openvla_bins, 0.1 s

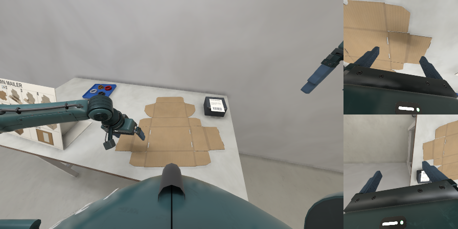R 435 -72 315, 0 71 71, -100 0 0, 110. L -184 96 508, 11 55 83, -98 -6 17, 110. Base. Head 0 45. Camera 529, 0 -71 -71

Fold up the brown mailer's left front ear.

128 128 128 128 128 128 255 122 136 123 119 119 125 255 128 128 128 128 128
